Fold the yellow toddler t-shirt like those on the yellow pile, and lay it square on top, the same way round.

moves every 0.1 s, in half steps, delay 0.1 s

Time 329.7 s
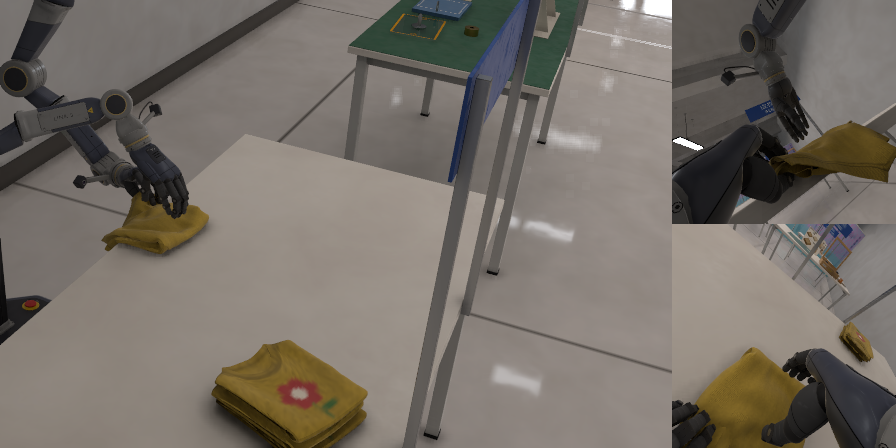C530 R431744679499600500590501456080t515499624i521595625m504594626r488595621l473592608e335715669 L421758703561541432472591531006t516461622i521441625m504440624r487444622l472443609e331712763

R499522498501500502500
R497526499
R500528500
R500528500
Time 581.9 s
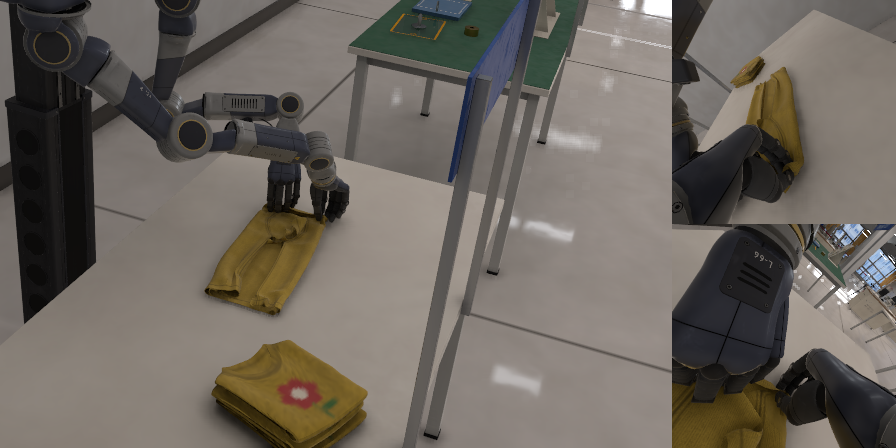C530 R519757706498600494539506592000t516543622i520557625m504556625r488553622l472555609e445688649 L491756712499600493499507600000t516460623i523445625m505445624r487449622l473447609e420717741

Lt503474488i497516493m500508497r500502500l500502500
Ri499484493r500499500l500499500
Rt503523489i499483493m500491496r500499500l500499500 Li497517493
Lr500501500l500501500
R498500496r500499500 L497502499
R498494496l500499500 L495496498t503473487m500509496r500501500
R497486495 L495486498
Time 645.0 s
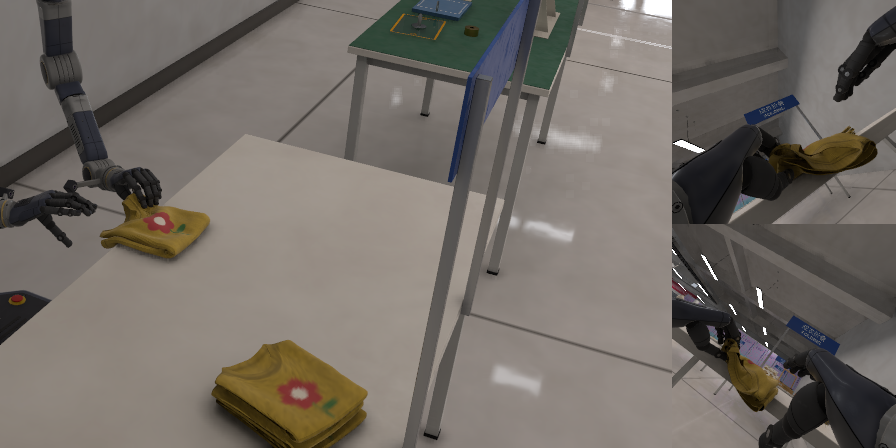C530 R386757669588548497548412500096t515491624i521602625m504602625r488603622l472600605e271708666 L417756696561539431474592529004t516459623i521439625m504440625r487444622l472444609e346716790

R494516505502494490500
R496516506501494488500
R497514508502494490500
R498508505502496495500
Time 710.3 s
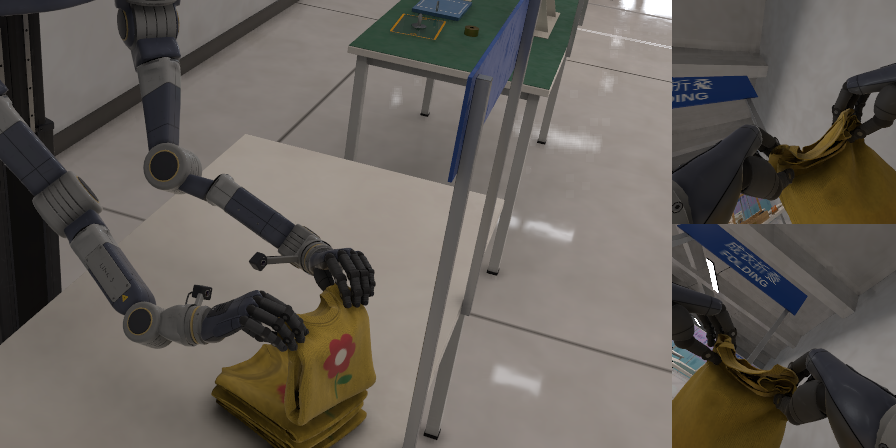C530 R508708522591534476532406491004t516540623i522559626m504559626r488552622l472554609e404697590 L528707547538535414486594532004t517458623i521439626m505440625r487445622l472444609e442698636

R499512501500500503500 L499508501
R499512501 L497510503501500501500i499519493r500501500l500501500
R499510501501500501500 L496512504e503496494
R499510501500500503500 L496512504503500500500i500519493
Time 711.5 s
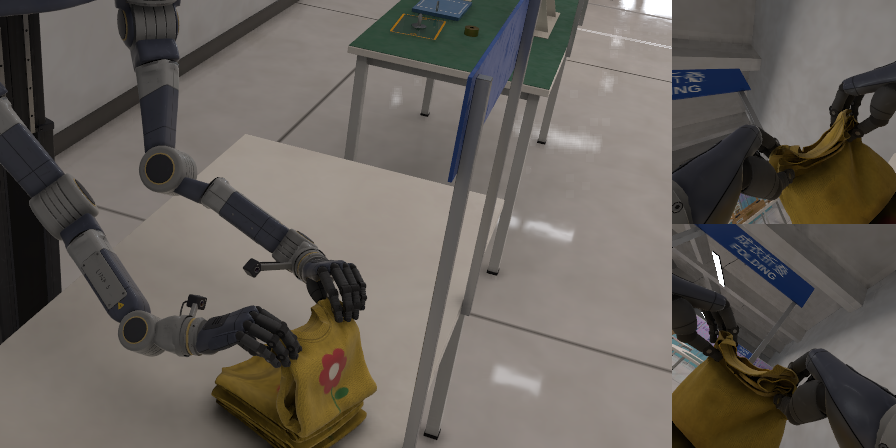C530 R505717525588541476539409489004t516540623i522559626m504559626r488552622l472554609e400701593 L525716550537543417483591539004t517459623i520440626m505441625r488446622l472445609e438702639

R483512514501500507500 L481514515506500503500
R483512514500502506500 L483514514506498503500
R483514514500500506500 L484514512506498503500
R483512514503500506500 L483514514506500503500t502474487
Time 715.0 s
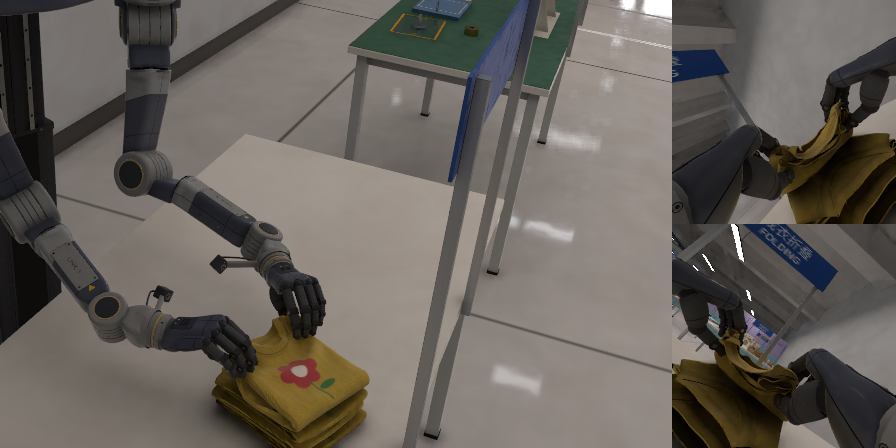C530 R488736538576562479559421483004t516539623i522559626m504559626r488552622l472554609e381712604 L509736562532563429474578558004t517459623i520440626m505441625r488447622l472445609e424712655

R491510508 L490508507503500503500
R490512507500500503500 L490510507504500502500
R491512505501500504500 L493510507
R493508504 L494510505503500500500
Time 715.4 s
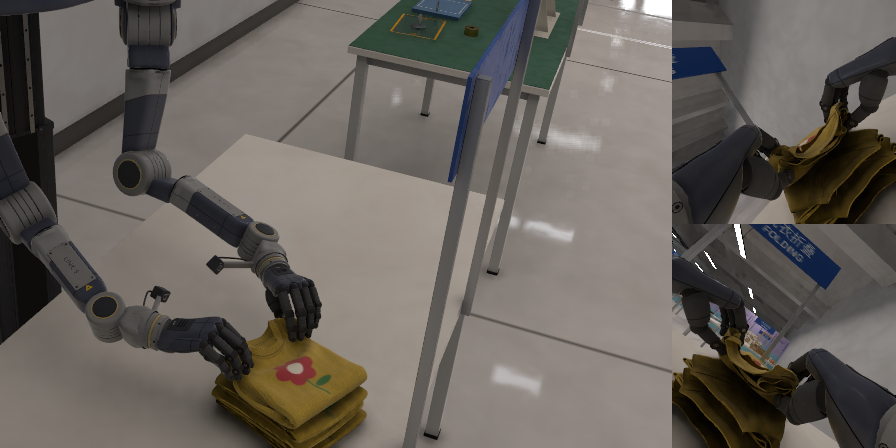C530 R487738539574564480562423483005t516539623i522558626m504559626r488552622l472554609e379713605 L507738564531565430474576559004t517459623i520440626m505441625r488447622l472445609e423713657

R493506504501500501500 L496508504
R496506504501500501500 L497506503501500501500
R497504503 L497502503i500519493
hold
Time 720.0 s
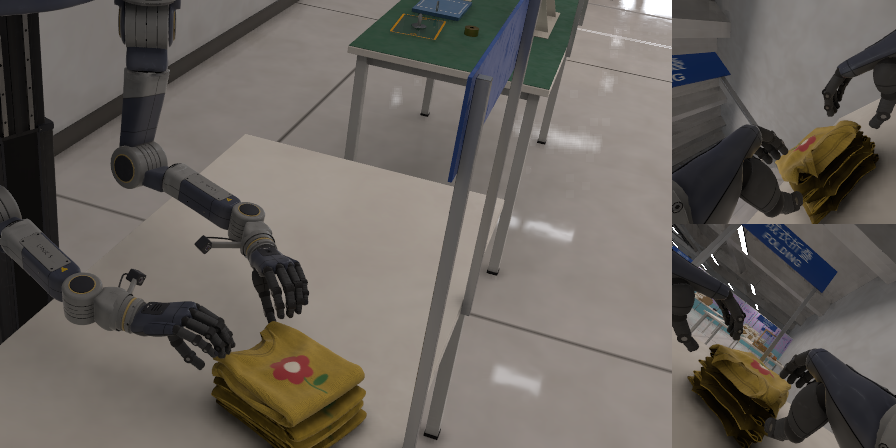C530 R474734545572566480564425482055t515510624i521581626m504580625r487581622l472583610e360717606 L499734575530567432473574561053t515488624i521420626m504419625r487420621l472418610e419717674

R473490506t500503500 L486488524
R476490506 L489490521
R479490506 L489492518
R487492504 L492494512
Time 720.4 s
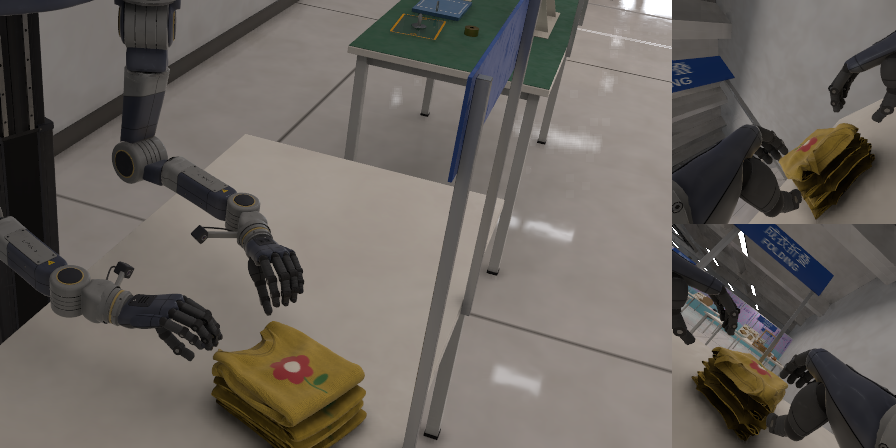C530 R469732546572566480564425482052t515513624i521581626m504580625r487581622l472583610e353717604 L497732580530567432473574561053t515487624i521420626m504419625r487420621l472418610e418717680

hold
hold
hold
hold
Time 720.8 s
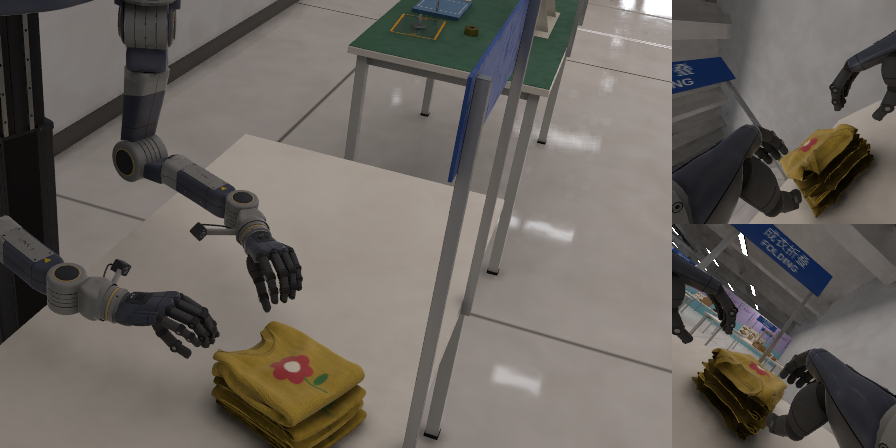C530 R468732546572566480564425482052t515513624i521581626m504580625r487581622l472583610e353717604 L497732580530567432473574561053t515487624i521420626m504419625r487420621l472418610e418717681

R487494501t500494500i500506500m500506500r500506500l500506499 L497494511t500506500i500494500m500494500r500493500l500493500
R479488501t500491500i500509500m500509500r500509500l500508499 L495488521t500509500i500491500m500491500r500491500l500491499
R472482502 L495482530r500492500
R467478500 L495478532
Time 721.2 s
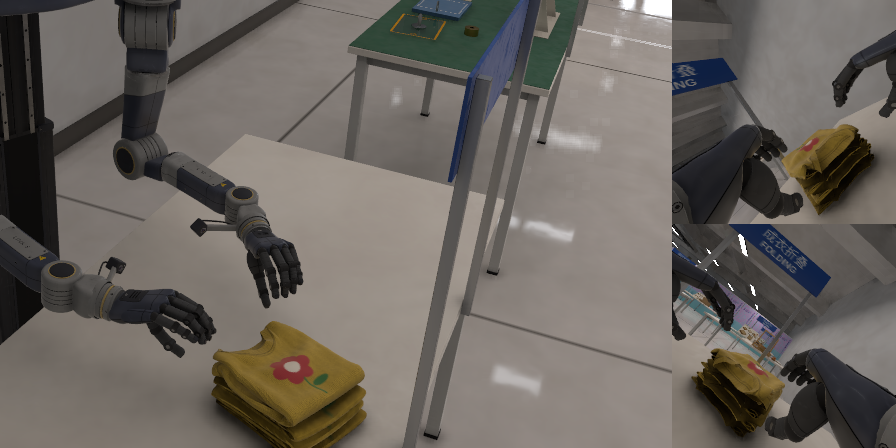C530 R465730546572566481564425482067t515506624i521588626m504588625r487588622l472591609e348717603 L497730584530567432473574561067t515494624i521412626m504412625r487412622l472410609e417717685

R460476499l500501500 L493476537
R458474499 L492472541
R455472498 L490470545e498492545
R452470498e448486483 L490468545
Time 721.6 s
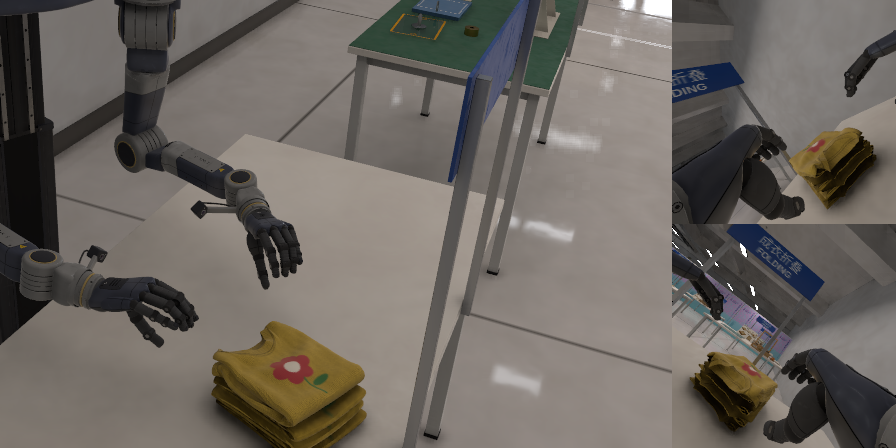C530 R456724546572566480564425482070t515504624i521589626m504589625r487590622l472591609e338715601 L495724593530567432473574561070t515496624i521411626m504410625r487411622l472409609e417716694

R453468500l500501500 L490466545
R453466500 L490468545
R455466501 L489468543
R459468503 L489468541
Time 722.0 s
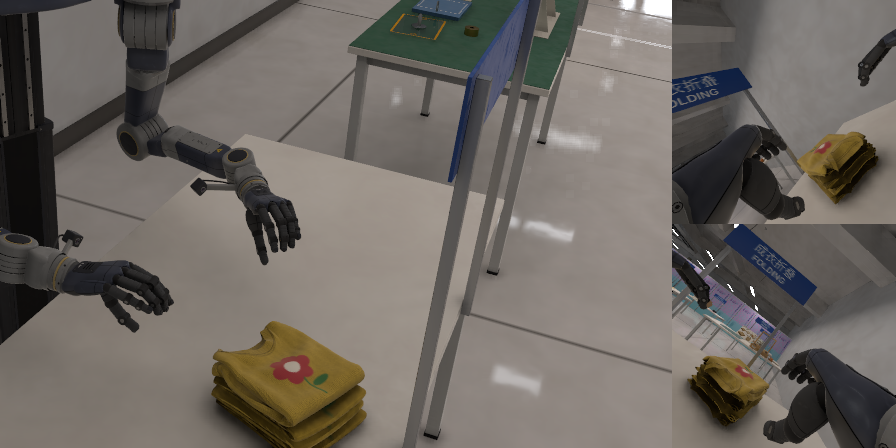C530 R445717546572566480564425482070t515504624i521589626m504589625r487590622l472591608e326712598 L493717603530567432473574561070t515496624i521411626m504410625r487411622l472409609e415713704

R465470503 L492472538
R469474502 L493474531
R475478499 L492478524
R480482499 L494484520
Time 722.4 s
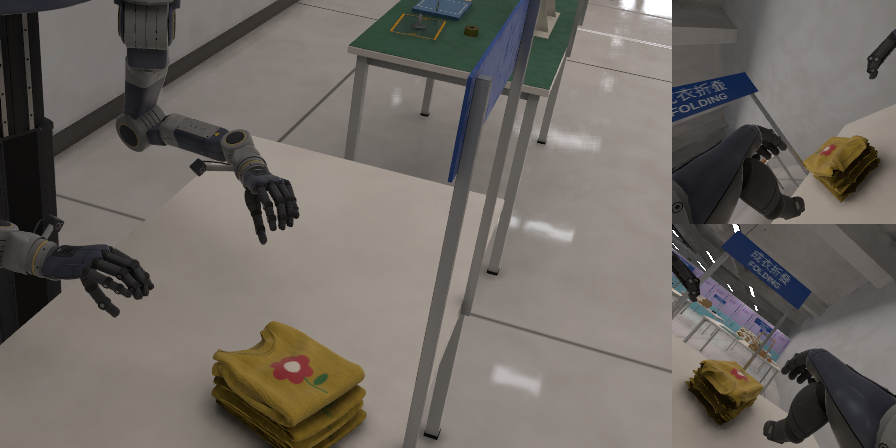C530 R438711546572566480564425482070t515504624i521589626m504589625r487590622l472592608e320709598 L492711610530567432473574561070t515496624i521411626m504410625r487411622l472409609e414711709

R489490502 L495490513
hold
hold
hold
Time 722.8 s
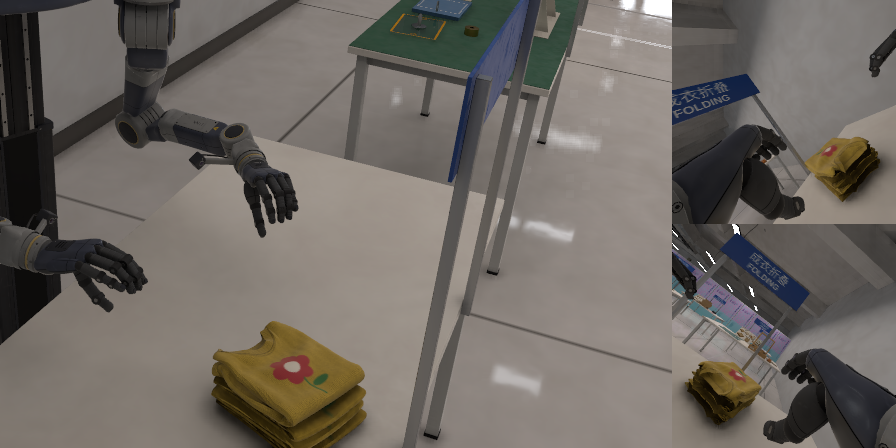C530 R437710546572566480564425482070t515504624i521589626m504589625r487590622l472592608e318708599 L492710611530567432473574561070t515496624i521411626m504410625r487411622l472409609e413710710

hold
hold
hold
hold
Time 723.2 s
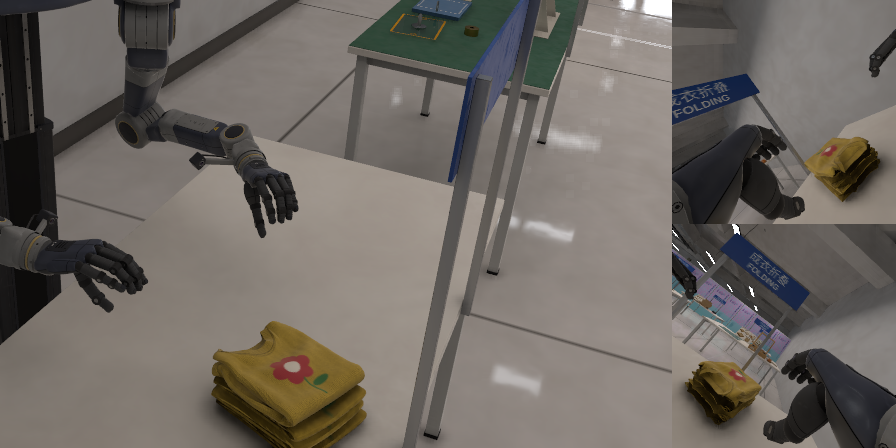C530 R437710546572566480564425482070t515504624i521589626m504589625r487590622l472592608e318708599 L492710611530567432473574561070t515496624i521411626m504410625r487411622l472409609e413711710

hold
hold
hold
hold
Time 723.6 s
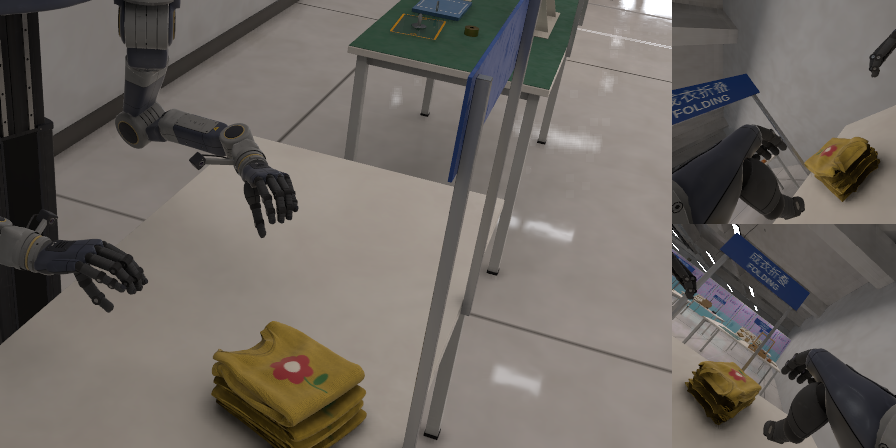C530 R437710546572566480564425482070t515504624i521589626m504589625r487590622l472592608e318708599 L492710611530567432473574561070t515496624i521411626m504410625r487411622l472409609e413711710

done
